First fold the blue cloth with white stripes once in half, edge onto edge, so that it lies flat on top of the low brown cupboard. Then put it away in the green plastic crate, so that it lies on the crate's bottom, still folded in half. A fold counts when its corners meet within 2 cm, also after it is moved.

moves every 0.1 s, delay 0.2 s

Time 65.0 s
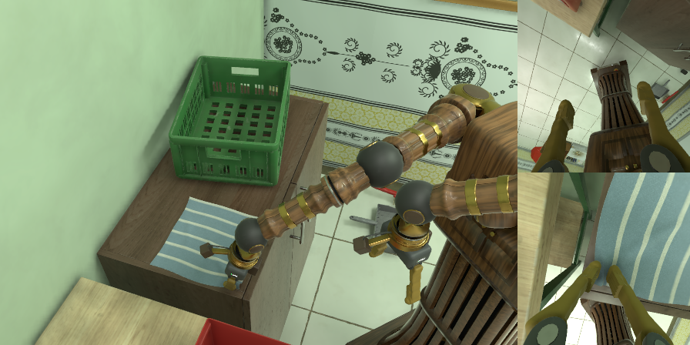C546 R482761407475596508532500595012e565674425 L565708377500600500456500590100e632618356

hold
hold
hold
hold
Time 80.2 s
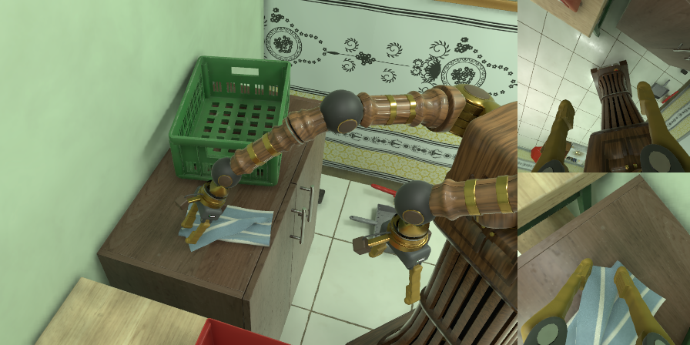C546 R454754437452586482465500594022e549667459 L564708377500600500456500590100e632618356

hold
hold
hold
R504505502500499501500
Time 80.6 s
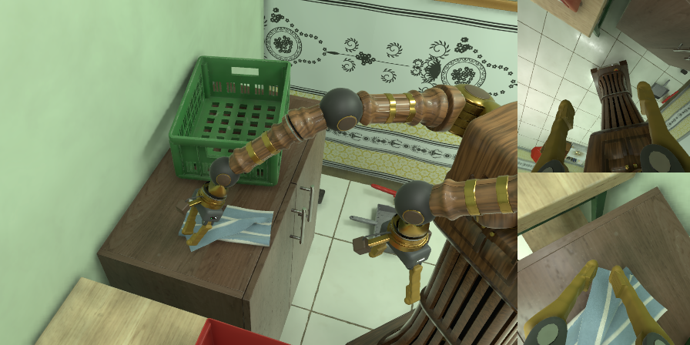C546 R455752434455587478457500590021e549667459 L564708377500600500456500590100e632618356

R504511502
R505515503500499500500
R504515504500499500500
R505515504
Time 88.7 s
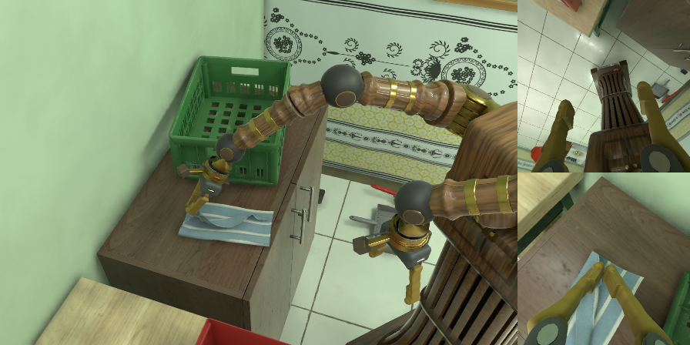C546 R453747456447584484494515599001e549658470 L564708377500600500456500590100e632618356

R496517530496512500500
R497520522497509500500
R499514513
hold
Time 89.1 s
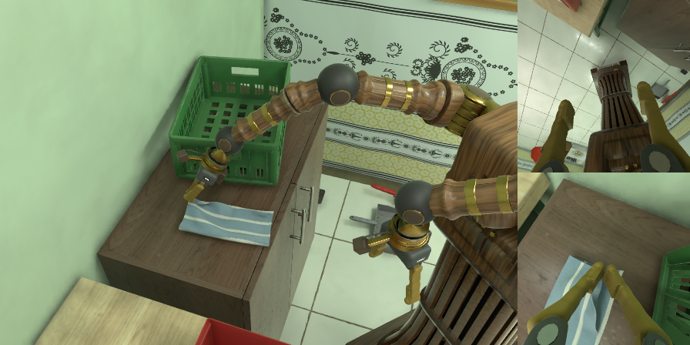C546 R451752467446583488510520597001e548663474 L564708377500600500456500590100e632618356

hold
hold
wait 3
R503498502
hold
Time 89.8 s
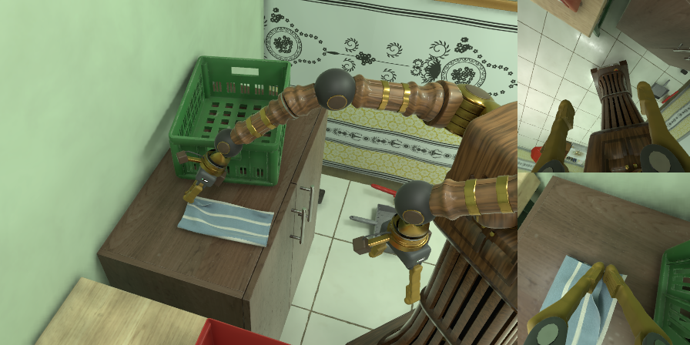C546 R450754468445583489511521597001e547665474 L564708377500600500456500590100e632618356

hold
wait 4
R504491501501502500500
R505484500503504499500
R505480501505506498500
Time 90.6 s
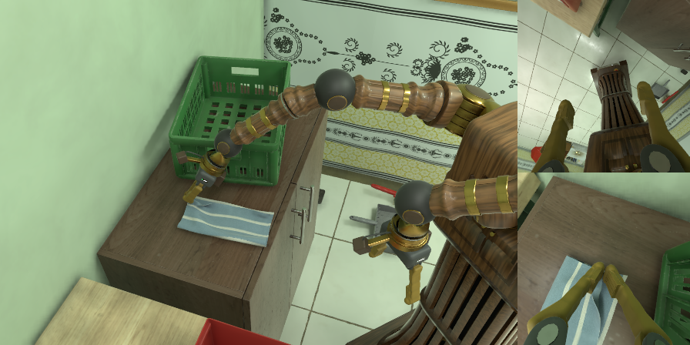C546 R450754468445583489512520597001e547664474 L564708377500600500456501590100e632618356

R505484505506508497500
R505495511507508497500
R504505515506507497500
R505513515504505498500
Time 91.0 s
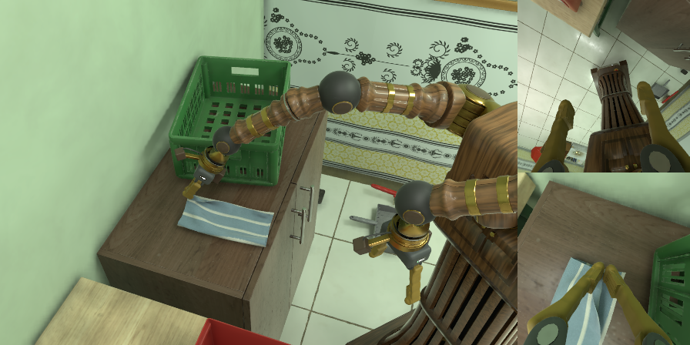C546 R451748468448585499520513597001e549662466 L564708377500600500456501590100e632618356

R504514512
R505510508
R504504505
hold
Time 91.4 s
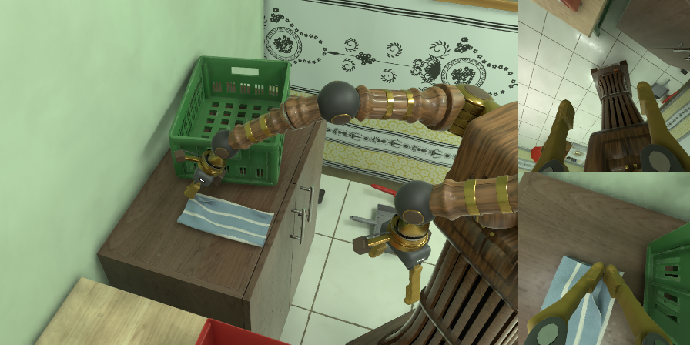C546 R451753472450586504524509597001e548666464 L564708377500600500456501590100e632618356

hold
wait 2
R504497503500500501510
R504497503500500501519
R503496502
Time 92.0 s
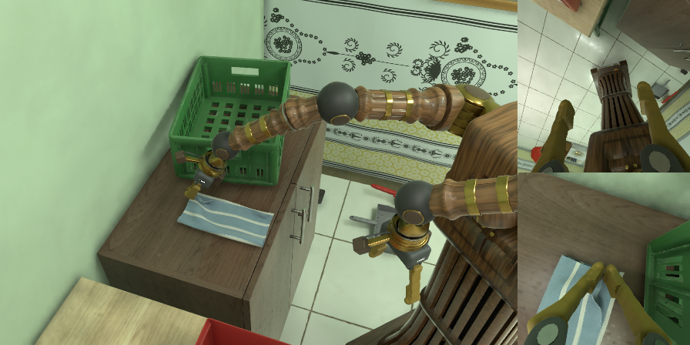C546 R451754472450586504524509597002e548667464 L564708377500600500456500590100e632618356

R503495502
R505491501
R507487501
R507488501
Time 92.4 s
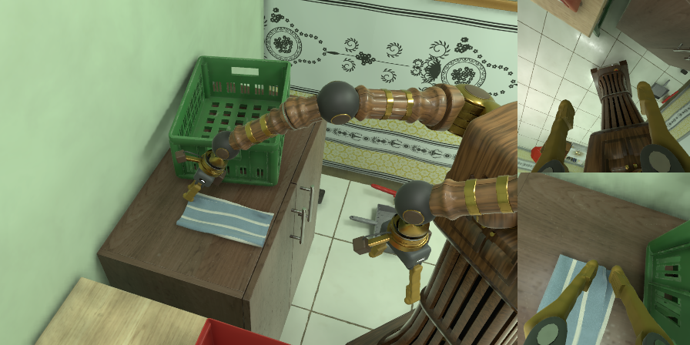C546 R451753472449586504524510597020e548665464 L564708377500600500456500590100e632618356

hold
hold
hold
hold
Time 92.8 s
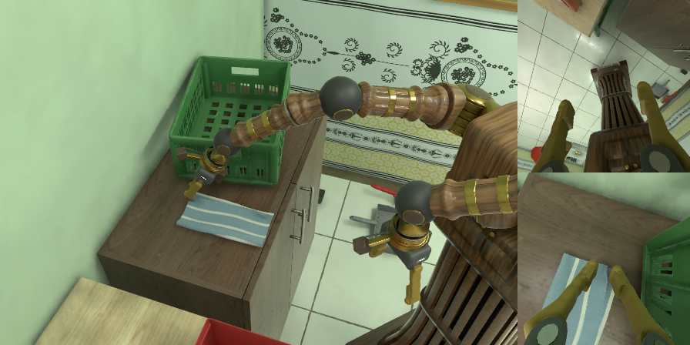C546 R452750472449586504524510597020e549663464 L564708377500600500456500590100e632618356

R512497497500501497496
R522497491499501494489e500512483
R535496483498502490500
R545497478498502486492
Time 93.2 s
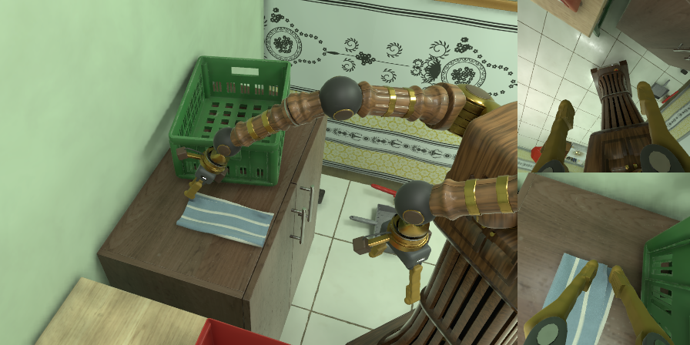C546 R454750471451587504525509596012e549661462 L564708377500600500456501590100e632618356

R552497475498503484500
R557500476498503482500
R559503478498503482500
R560506480498502482500
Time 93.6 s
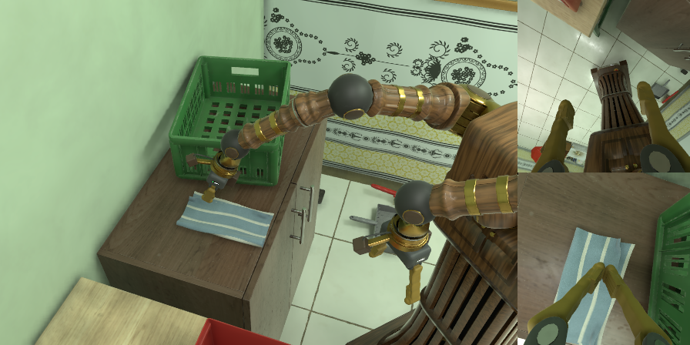C546 R469750462466594503528507596000e555653454 L564708377501600500456501590100e632618356

R560509483498502482500
R558510486498502483500
R549510489498502485500
R538507493498502488500
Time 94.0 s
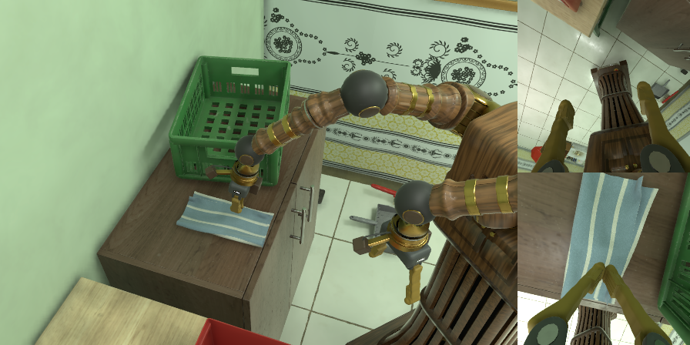C546 R489752455486599502532503595000e559648449 L564708377501600500456501590100e632618356

R524504496
hold
hold
hold
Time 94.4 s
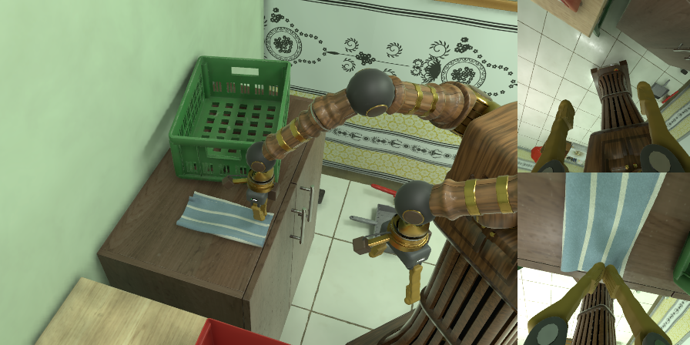C546 R500755452498600500534501594000e560647448 L564708377500600500456501590100e632618356

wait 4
R502500502
hold
hold
hold
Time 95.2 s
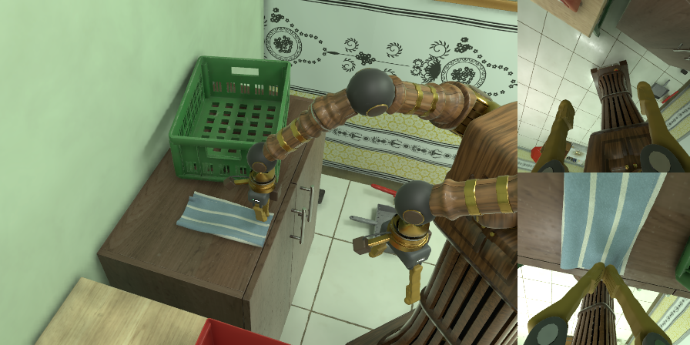C546 R501755452499600500534501594000e560647448 L564708377500600500456500590100e632618356

R503506502
R503513504
R504516506
R504514507
R505510508
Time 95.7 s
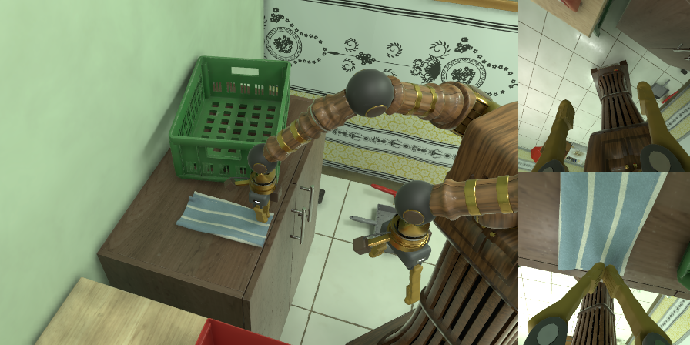C546 R501757453499600500534500594000e559648448 L564708377500600500456500590100e632618356

R505507509
R504506509
R504506508
hold
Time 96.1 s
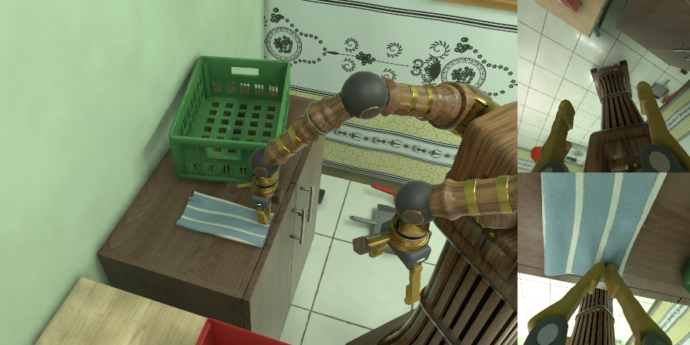C546 R502762455499600500534501594000e558650450 L564708377500600500456500590100e632618356

hold
R503505503
hold
hold
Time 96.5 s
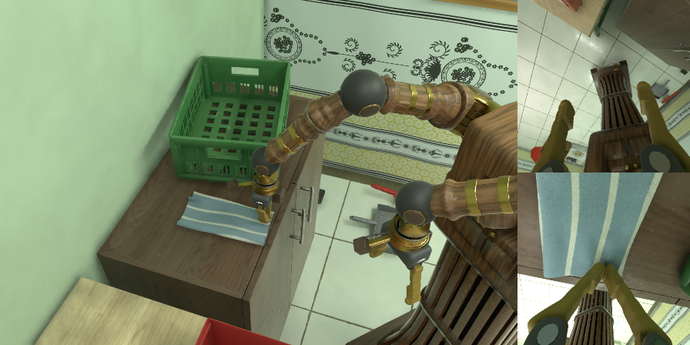C546 R503762456499600499534501594000e557650451 L565708377500600500456500590100e632618356

R502498501
R502490500
R501483498
R501479496
R501484497
hold
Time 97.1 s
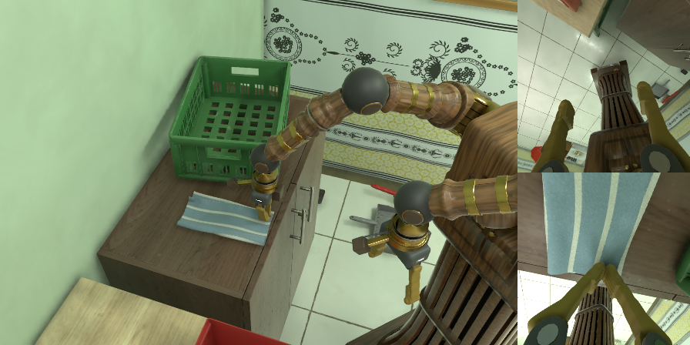C546 R503759456499600500534501594000e558648450 L564708377501600500456501590100e632618356

hold
hold
hold
R500499503501508500510
R498499505501515501514
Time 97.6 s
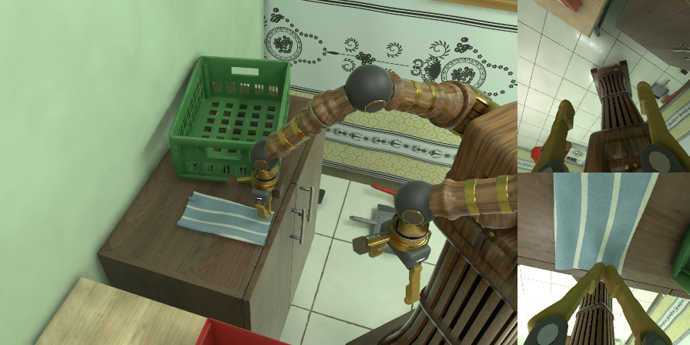C546 R502756455499600500534501594000e560646450 L564708377500600500456501590100e632618356

R497499506502521501500e495523485
R498499506502522501521e495524484
R498499506502523501500
R497498506502523501527
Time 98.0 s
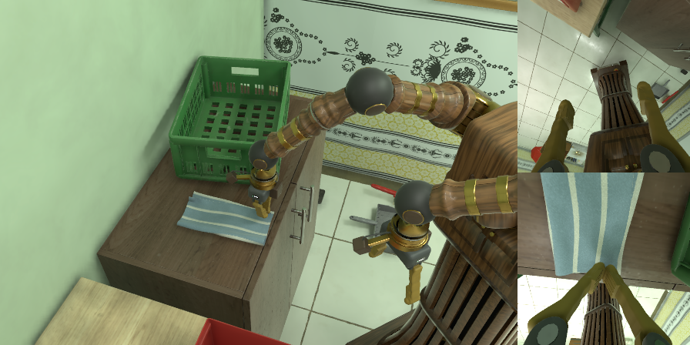C546 R501756456499600501547500588000e560647448 L564708377500600500456501590100e632618356

R497499506502523501500
R497498506502522501507
R498499506502522501500
R498499507502523501507
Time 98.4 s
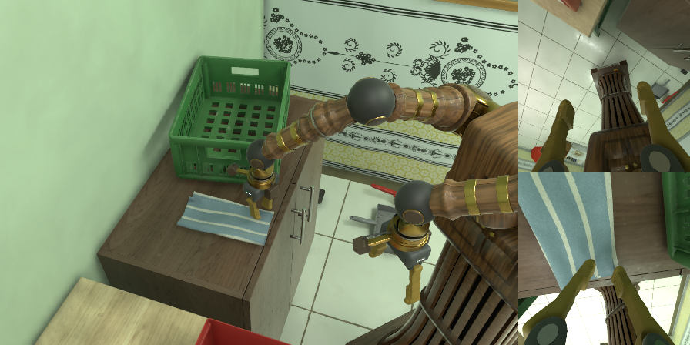C546 R500756458499600505573498569032e560651443 L564708377500600500456501590100e632618356

R497499507502523501500
R497498506502523501508
R498498506502522501500
R498498506502522502507
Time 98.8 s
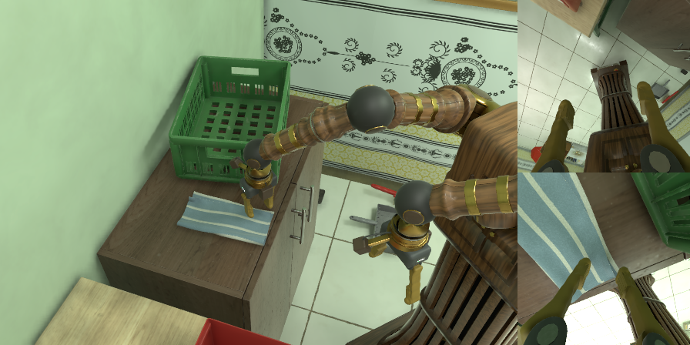C546 R498756461500600507589497546046e560654441 L564708377500600500456501590100e632618356

R498499507502523502500
R498499507502523501507
R497499506502522501500
R497498506502522501507
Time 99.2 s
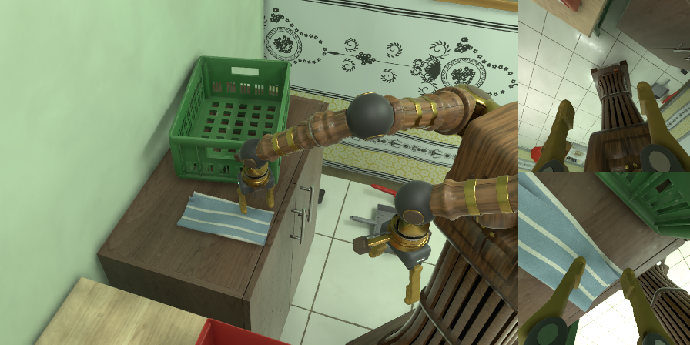C546 R497755462501600510597497523058e560656439 L564708377500600500456500590100e632618356

R498499506502522501500
R498498506502523501507
R498499506502523501500
R498498506502523501507
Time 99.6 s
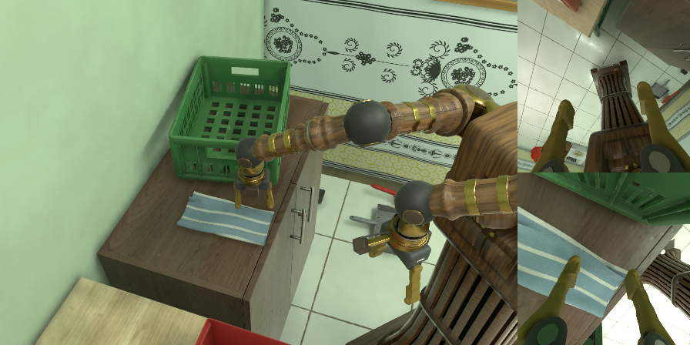C546 R495755464503599512600498495072e559659439 L564708377500600500456500590100e632618356

R498499506502522501500
R499499506501520501500e491526504
R499499504501514501500e492524504
hold
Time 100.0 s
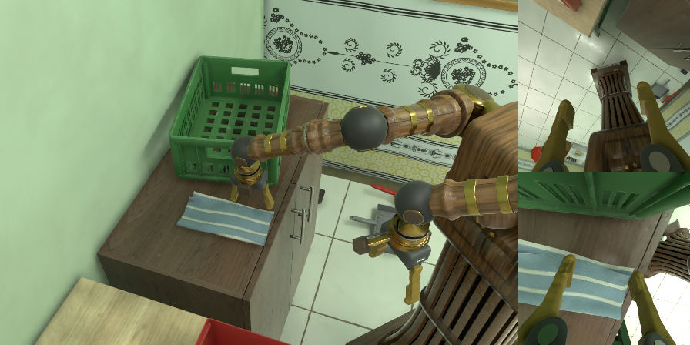C546 R494755466506599514594499467086e557663439 L564708377500600500456500590100e632618356

hold
hold
hold
R500504501500501500503
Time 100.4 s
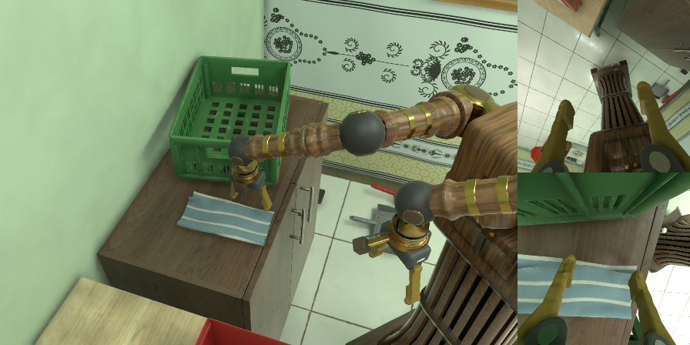C546 R493755467507599514590500455086e557665438 L564708377500600500456501590100e632619356

R499509502
R498513503
R499514503499501501500
R500513502499501501500
R502512501
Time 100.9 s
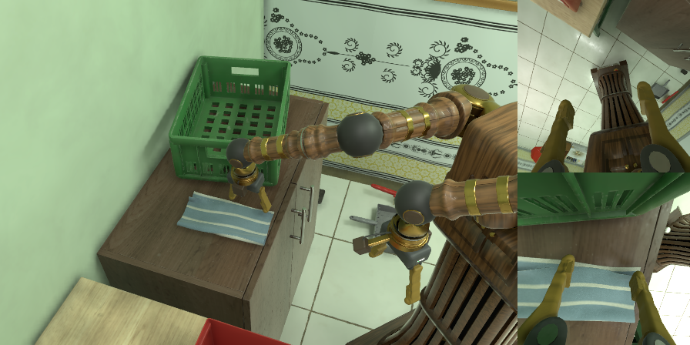C546 R492758467507599514589500455089e556668439 L564708377500600500456500590100e633619356

hold
R502503500
hold
hold
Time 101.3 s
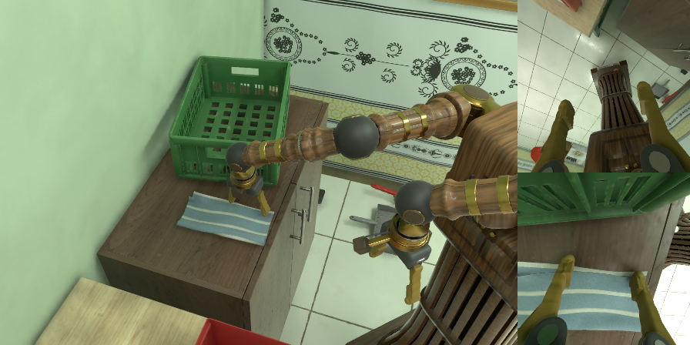C546 R492761468507599513589500454089e555670441 L565708377500600500456500590100e633619356

R503503500500500501503
R503504500500500501507
R504504500
R505503500501499501504
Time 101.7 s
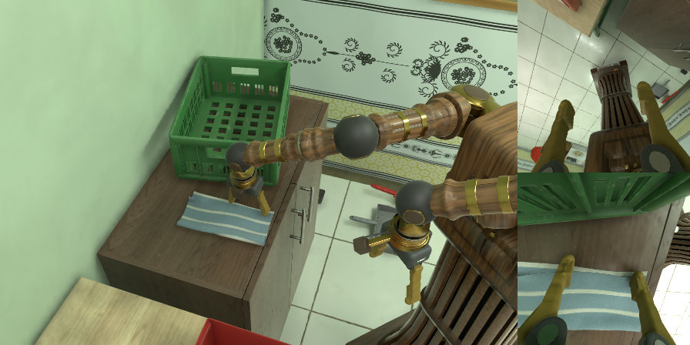C546 R492762468507599513589500454095e555670441 L565708377500600500456500590100e632619356

R506504499
hold
R505503500500499500500
hold
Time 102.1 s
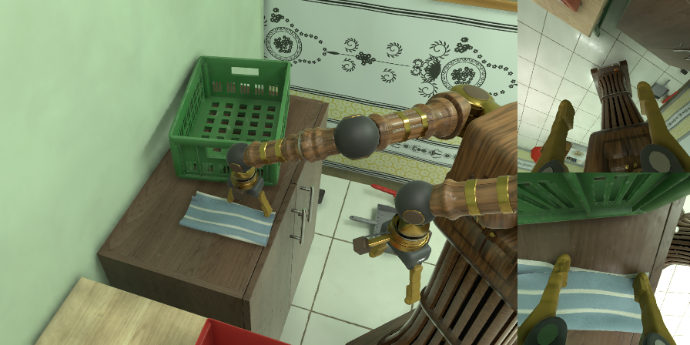C546 R492762467507599513589500455100e555670440 L565708377500600500456500590100e632619356

hold
hold
hold
R504503501500500500500
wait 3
R503502501500500499500
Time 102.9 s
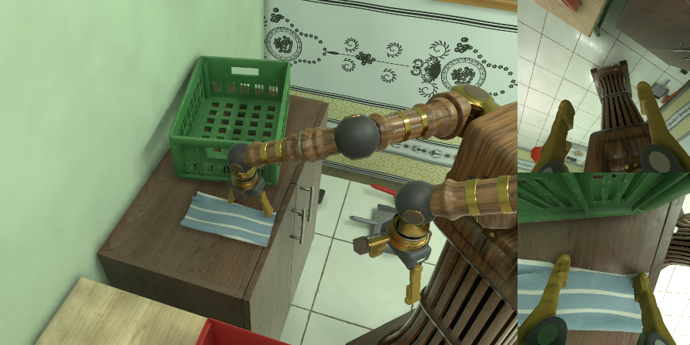C546 R493762467507599513589499455100e555670440 L565708377500600500456500590100e632619356

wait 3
R504502501499500499500
hold
hold
R504502500499500498500
